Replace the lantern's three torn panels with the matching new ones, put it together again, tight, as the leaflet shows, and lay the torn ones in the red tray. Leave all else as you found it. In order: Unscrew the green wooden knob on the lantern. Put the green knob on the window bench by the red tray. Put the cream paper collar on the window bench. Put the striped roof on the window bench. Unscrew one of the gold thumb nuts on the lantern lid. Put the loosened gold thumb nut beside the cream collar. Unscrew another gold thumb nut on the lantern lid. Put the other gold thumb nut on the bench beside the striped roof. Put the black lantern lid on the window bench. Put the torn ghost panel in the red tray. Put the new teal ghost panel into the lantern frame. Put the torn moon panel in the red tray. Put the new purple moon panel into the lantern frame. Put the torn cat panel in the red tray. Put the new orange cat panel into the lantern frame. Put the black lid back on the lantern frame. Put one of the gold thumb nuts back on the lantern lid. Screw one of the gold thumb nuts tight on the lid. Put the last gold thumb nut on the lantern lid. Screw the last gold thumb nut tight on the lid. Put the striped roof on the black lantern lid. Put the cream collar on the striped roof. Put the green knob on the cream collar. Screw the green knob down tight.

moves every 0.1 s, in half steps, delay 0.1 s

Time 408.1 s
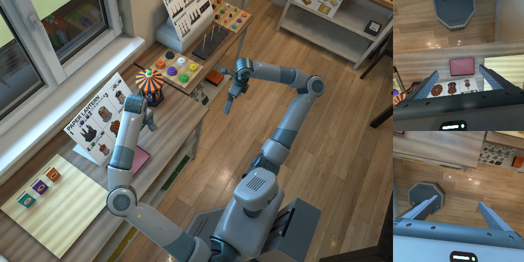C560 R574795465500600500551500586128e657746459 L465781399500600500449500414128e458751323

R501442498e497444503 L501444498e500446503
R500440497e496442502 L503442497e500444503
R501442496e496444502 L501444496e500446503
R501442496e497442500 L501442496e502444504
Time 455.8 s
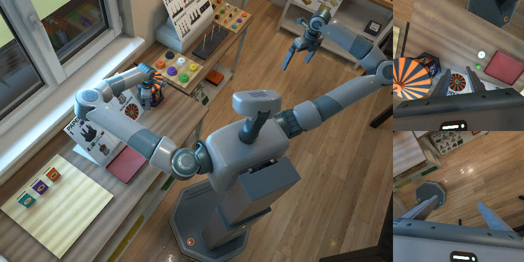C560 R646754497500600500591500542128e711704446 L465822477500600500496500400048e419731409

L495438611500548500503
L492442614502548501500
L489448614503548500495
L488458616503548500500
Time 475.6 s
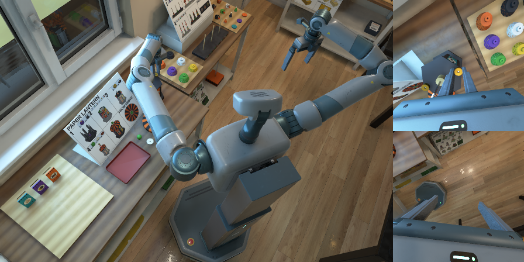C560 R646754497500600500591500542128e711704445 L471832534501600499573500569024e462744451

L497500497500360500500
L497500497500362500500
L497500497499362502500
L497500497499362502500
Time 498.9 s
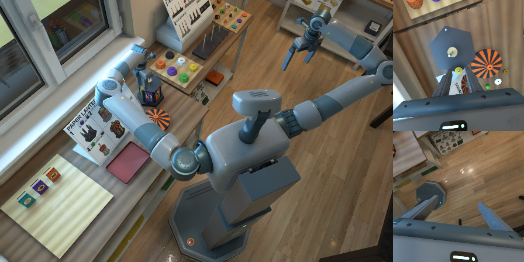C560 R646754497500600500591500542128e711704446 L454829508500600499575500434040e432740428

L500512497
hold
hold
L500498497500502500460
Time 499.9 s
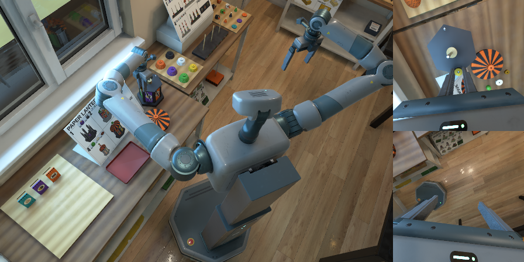C560 R646754497500600500591500542128e711704446 L454832508500600499575500434023e432742429

L500498497502410501500
L500498497502372501500
L500498497502360501500
L500498497502356501500e506488505
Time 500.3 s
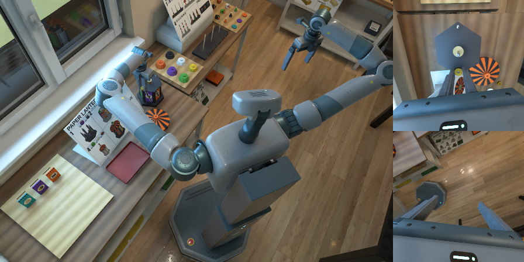C560 R646754497500600500591500542128e711704446 L454832508500600499594500466023e432741429

L500498497500354500500
L500498497500354500500
L500498497500354500500
L501498496500354500500
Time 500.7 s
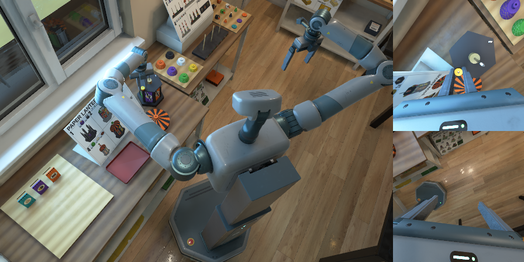C560 R646754497500600500591500542128e711705446 L454832508500600500590500544023e433739429

L501498496500354500500e509484508
L501498496500354500500
L501500496500354500500
L501498496500354500500
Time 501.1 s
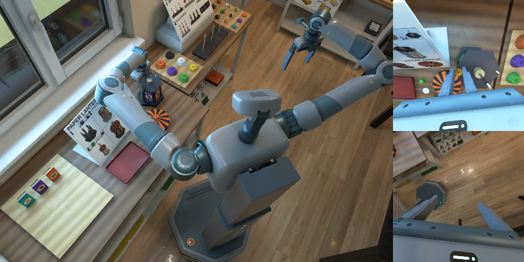C560 R646754497500600500591500542128e711705446 L454832508500600500529500596023e434737429

L501498496500354500500
L501498496500354500500
L500500497500362500500
L500500497500400500500e511488509
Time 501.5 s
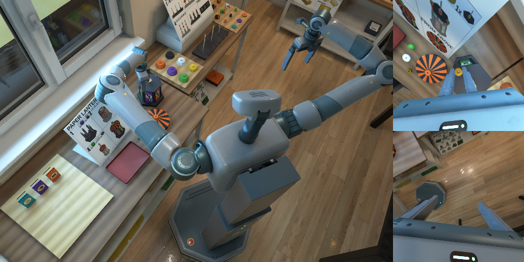C560 R646754497500600500591500542128e711705445 L454832508500600500451500587023e434734430

L500500497500442500500
hold
hold
hold
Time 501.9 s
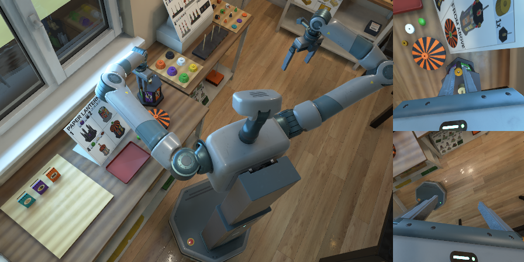C560 R646754497500600500591500542128e711704446 L454832508500600500418500558023e435732431

hold
L500500497500502500515
L500500497500502500511
L500498497
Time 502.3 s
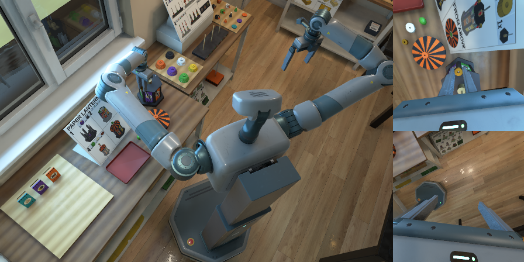C560 R646754497500600500591500542128e711704446 L454832508500600500418500557035e436732431

hold
L498496496500524500500
L498498496500568500500
L498498496500608500500
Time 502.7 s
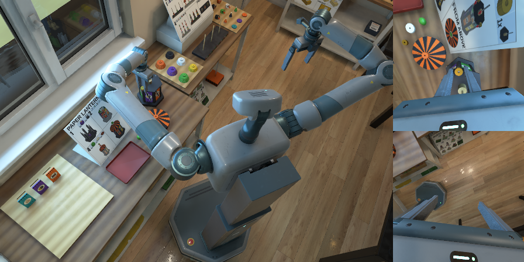C560 R646754497500600500591500542128e711704446 L454832508500600500420500559034e436732431

L498498499500634500500
L498500499500644500500
L500500497500646500500
L500500497501648498500
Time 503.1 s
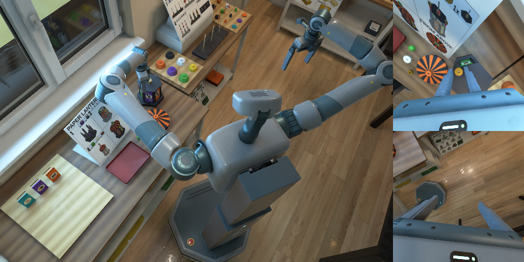C560 R646754497500600500591500542128e711704446 L454832508500600499472501596034e434735430

L500498497501648498500
L498498496500648500500e497516497
L500498497500648500500
L498496499500648500500
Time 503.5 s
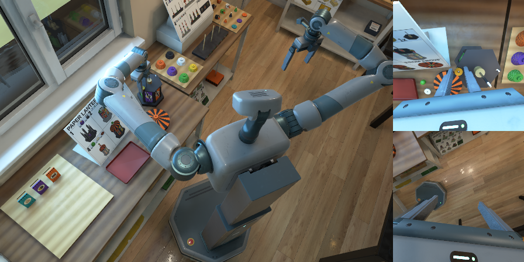C560 R646754497500600500591500542128e711704446 L454832508500600499552500586034e433738429

L500498497500648500500e502510504
L500498497500648500500
L500498497501648498500
L500498497501648498500
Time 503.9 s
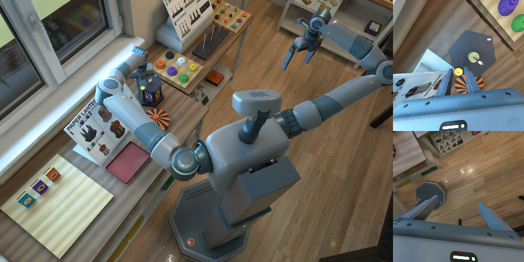C560 R646754497500600500591500542128e711704446 L454832508499600499598501520034e433740429

L500500497500648500500
L500500497500648500500
L500498497500646500500
L497498497500646500500e500510500
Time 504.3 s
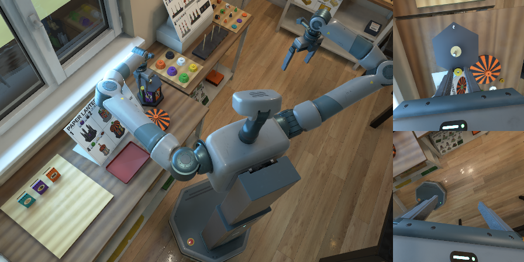C560 R646754497500600500591500542128e711704446 L454832508499600500581500442034e432742428

L500500497500648500500
L500500497500648500500
L500500497500648500500
L500498497500648500500
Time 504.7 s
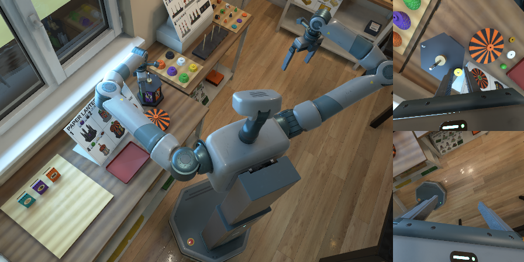C560 R646754497500600500591500542128e711704446 L454832508499600500513500401034e432743428

L498496499500648500500e503504503
L500498497500648500500
L500498497500648500500
L498498496500648500500
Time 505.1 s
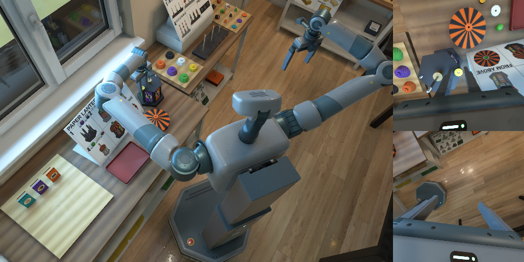C560 R646754497500600500591500542128e711705446 L454832508500600501436500423034e431744428

L498498496500648500500
L500498497500622500500
L500498497500578500500
L500498497500538500500
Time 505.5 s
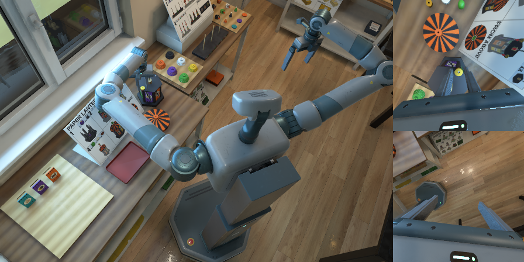C560 R646754497500600500591500542128e711705445 L454832508500600501400501493034e431746427

hold
hold
hold
L500498497500500500466
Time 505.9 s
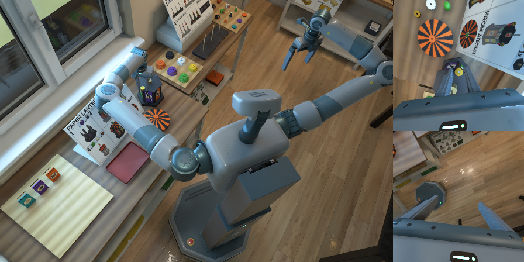C560 R646754497500600500591500542128e711705445 L454832508501600500400501509034e431746427

hold
hold
hold
L501500498500474500500
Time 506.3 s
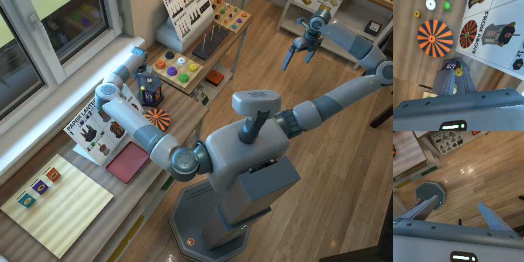C560 R646754497500600500591500542128e711705445 L454832508500600500400500509024e431746427

L501500498500430500500e506492505
L501500498500390500500
L500500497500366500500
L500500497500356500500
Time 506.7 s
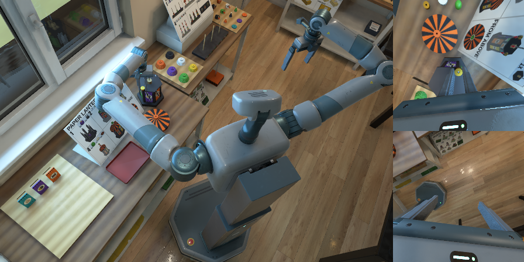C560 R646754497500600500591500542128e711705446 L454832508500600500402500481024e431745428

L498500499500352500500
L498500499500352500500
L498500499500352500500
L498500499500352500500e508490509
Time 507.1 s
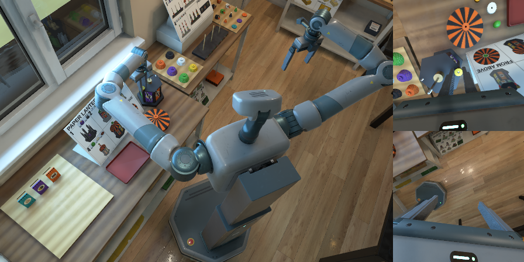C560 R646754497500600500591500542128e711705446 L454832508500600500446500416024e431745428

L498500499500350500500
L498500499500350500500
L497500497500350500500
L497500497500352500500
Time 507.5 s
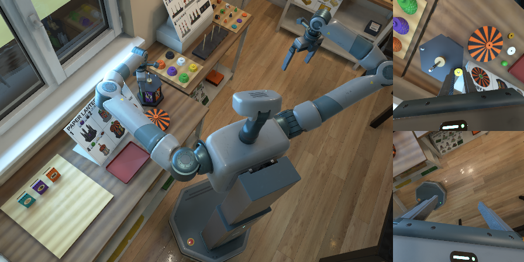C560 R646754497500600500591500542128e711705446 L454832508500600500526500403024e432743428

L498500496500352500500
L498500496500352500500
L498500496500352500500e508488509
L498500496500352500500
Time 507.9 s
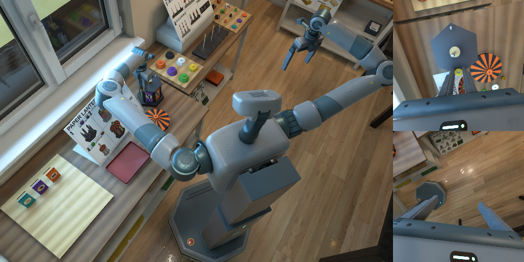C560 R646754497500600500591500542128e711704445 L454832508500600500589500454024e432742428

L500500497500350500500
L500500497500350500500
L500500497500352500500
L500500497500352500500
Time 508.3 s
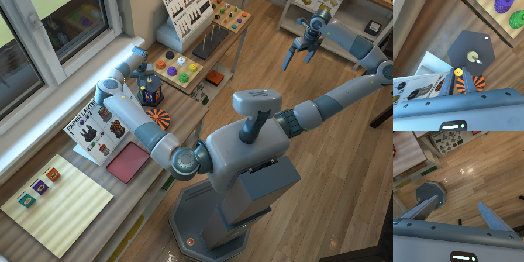C560 R646754497500600500591500542128e711704446 L454832508500600500594500534024e433739429

L500500497500352500500
L501500496500352500500e509486508
L501500496500352500500
L503500497500352500500
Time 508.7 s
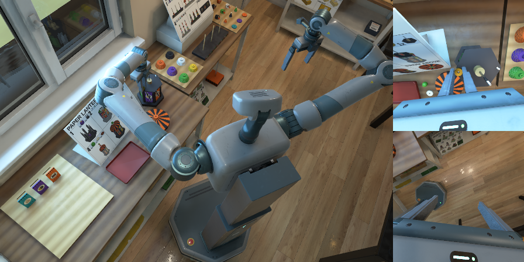C560 R646754497500600500591500542128e711704446 L454832508500600500539500592024e433738429

L503500497500350500500
L503500497500350500500
L501500498500350500500e512486510
L501500498500376500500
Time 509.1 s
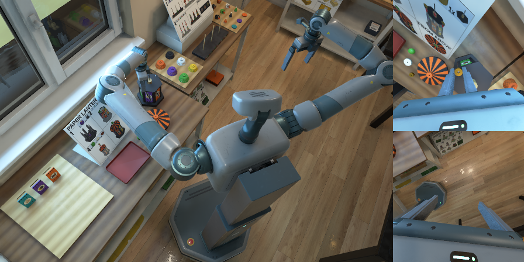C560 R646754497500600500591500542128e711704446 L454832508500600500458500591024e434735430

L501500498500420500500
hold
hold
hold
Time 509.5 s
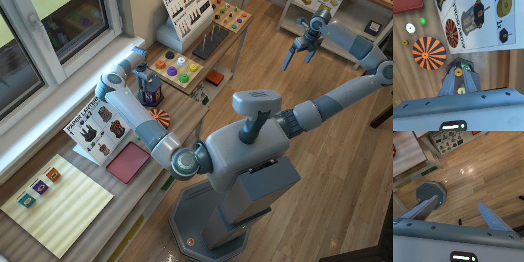C560 R646754497500600500591500542128e711704446 L454832508500600500417500556024e435733431

hold
L501500498500502500515
L501500498500502500511
hold
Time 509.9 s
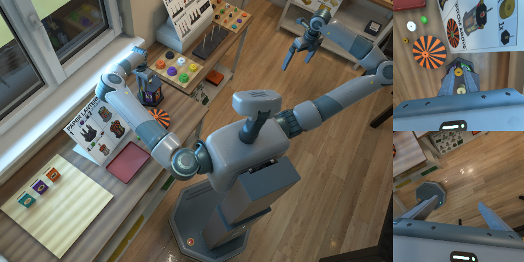C560 R646754497500600500591500542128e711704446 L454832508500600500416500554039e435733431

hold
L500496497501508498500
L498496496501546498506
L498498496501590498500
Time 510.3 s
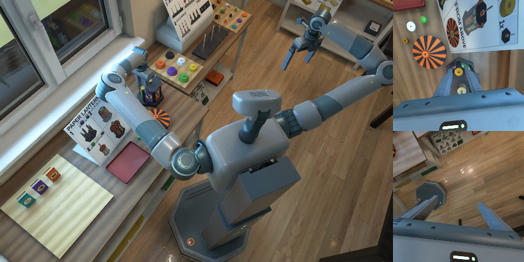C560 R646754497500600500591500542128e711704446 L454832508500600500417500556037e435733431

L497498497500624500500
L498500499500640500500
L500500497500646500500e500516503
L500500497500648500500
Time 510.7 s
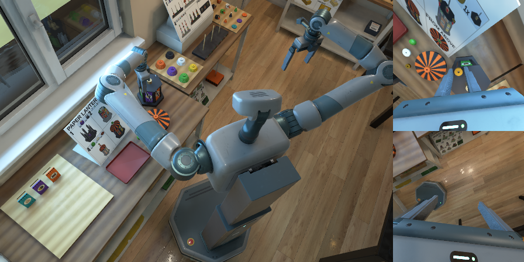C560 R646754497500600500591500542128e711704446 L454832508501600499460501592035e434735430

L500498497500650500500
L500498497501650498500
L498498499501648498500
L500498497501648498500
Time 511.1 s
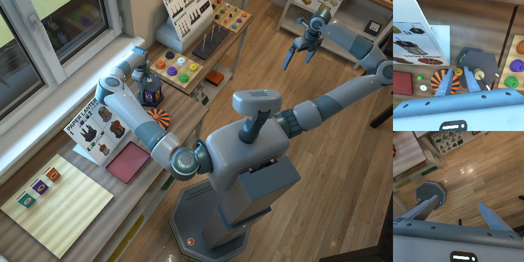C560 R646754497500600500591500542128e711704446 L454832508500600499541501591035e434738430

L500498497502648501500
L500498497500648500500e500514500
L500498497500648500500
L498498499500648500500
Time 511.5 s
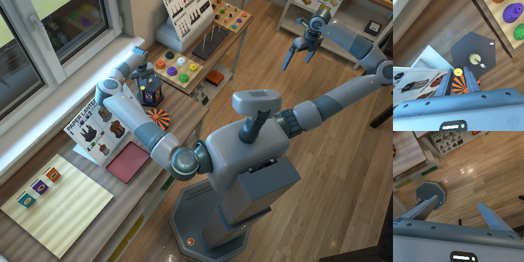C560 R646754497500600500591500542128e711704446 L454832508500600499595501532035e433740429

L498498499501648498500
L498498499501648498500e498510499
L498498499500650500500
L498498499500650500500
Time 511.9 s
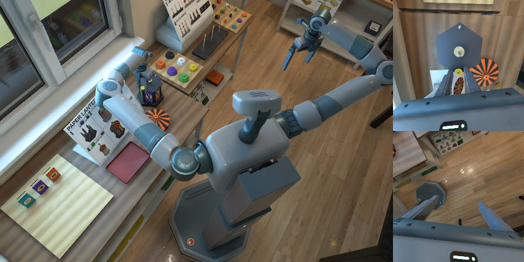C560 R646754497500600500591500542128e711704446 L454832508500600500588500452035e432742428

L500500497500648500500
L500498497500648500500
L498498496500648500500
L498498496500648500500e502506501
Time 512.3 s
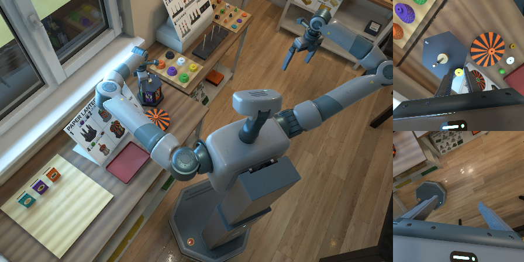C560 R646754497500600500591500542128e711704446 L454832508499600500524500403035e432743428

L498498496500648500500
L501498496500648500500
L500498497500650500500
L500498497500650500500
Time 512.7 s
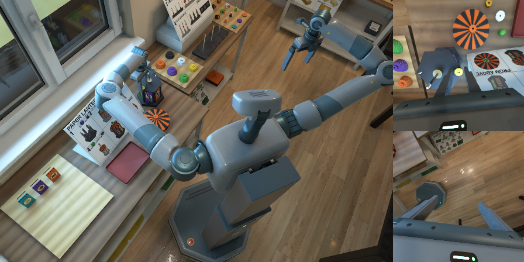C560 R646754497500600500591500542128e711704446 L454831508500600501445500417035e431744428

L500500497500648500500
L500500497500640500500
L500500497500602500500e503504505
L500498497500558500500
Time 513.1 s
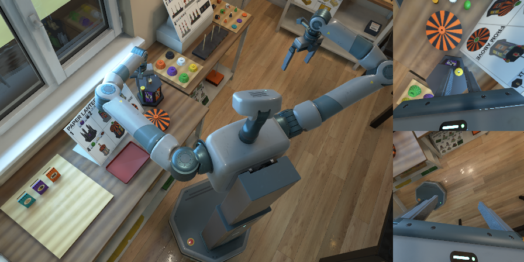C560 R646754497500600500591500542128e711704446 L454832508500600500401500484035e431746427

hold
hold
hold
L500498497500500500465
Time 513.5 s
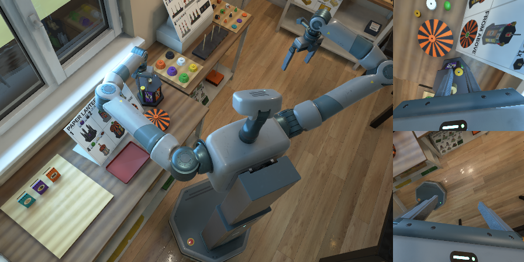C560 R646754497500600500591500542128e711704446 L454832508500600500400500509035e431746428

hold
hold
hold
L500498497500492500500
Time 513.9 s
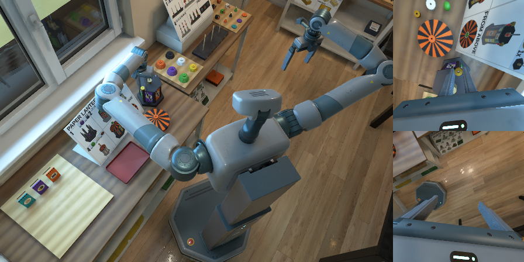C560 R646754497500600500591500542128e711704446 L454832508500600500400500509024e431746428

L500498497500454500500
L501498498500410500500
L501498498500376500500
L501498498500360500500e506494505
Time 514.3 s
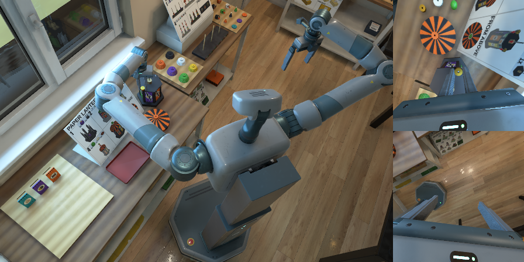C560 R646754497500600500591500542128e711704446 L454832508500600500401500489024e431746428

L501498498500354500500
L501498498500352500500
L501498498500350500500
L501498498500350500500
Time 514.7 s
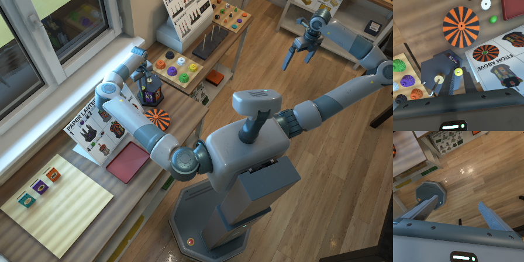C560 R646754497500600500591500542128e711704446 L454832508500600500437500422024e431745428

L501498498500350500500e506490505
L501498498500350500500
L501498498500350500500
L500498500500350500500
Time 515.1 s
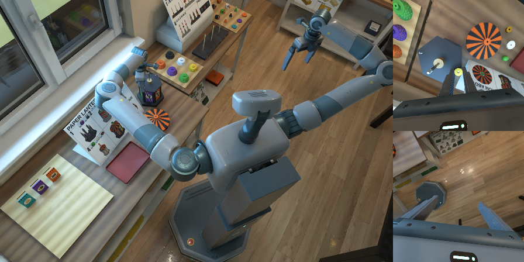C560 R646754497500600500591500542128e711705446 L454832508500600500515500401024e432743428

L500498500500352500500
L500498500500352500500
L500498500500350500500e509488511
L500498500500350500500
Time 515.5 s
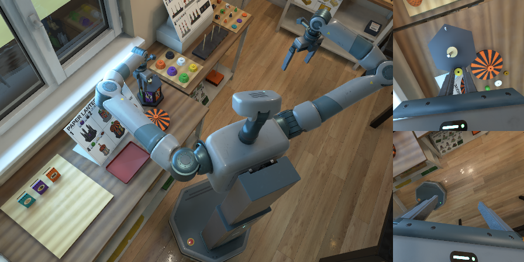C560 R646754497500600500591500542128e711705445 L454832508500600500583500444024e432742428

L500498500500350500500
L500498500502350501500
L500498500502350501500
L500498500502350501500
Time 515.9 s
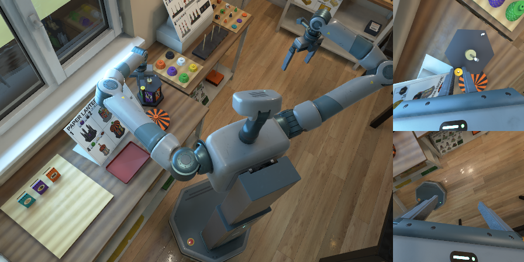C560 R646754497500600500591500542128e711704446 L454832508500600499597500524024e433740429

L500498500502352501500e509488511
L500498500502352501500
L500500500500352500500
L500500500500350500500
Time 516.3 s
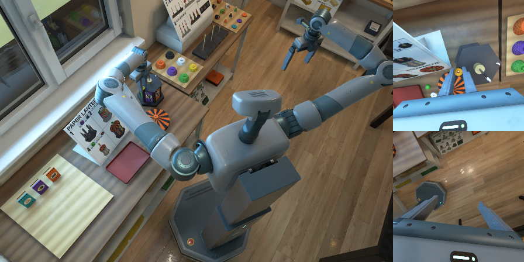C560 R646754497500600500591500542128e711704446 L454832508501600499549500587024e433738429

L500498500500350500500
L500498500500350500500e512482510
L498498499500350500500
L498498499500358500500
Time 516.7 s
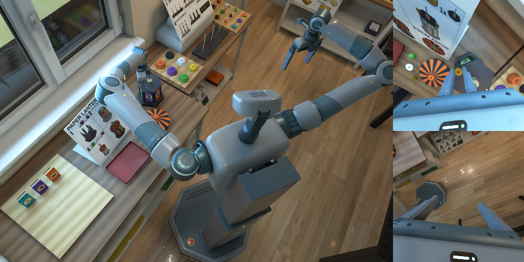C560 R646754497500600500591500542128e711704446 L454831508501600500468500595024e434736430

L498498499500396500500
hold
hold
hold
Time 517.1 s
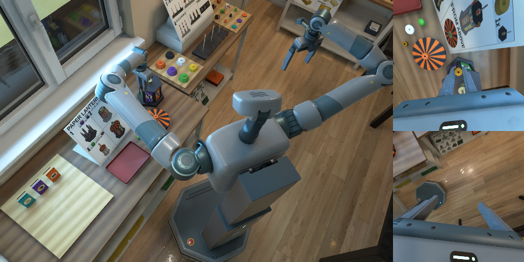C560 R646754497500600500591500542128e711704446 L454831508501600500418500558024e435733430

L498498499500498500500
hold
hold
L498498499500500500515
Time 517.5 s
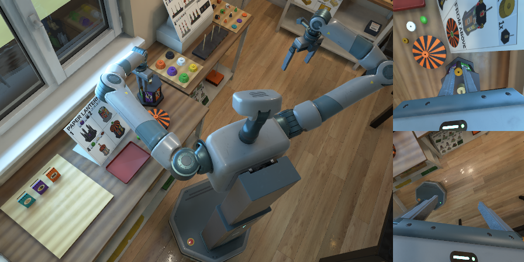C560 R646754497500600500591500542128e711704446 L454831508501600500416500555024e435733430

L500498497500500500511
hold
hold
L498498496500524500500
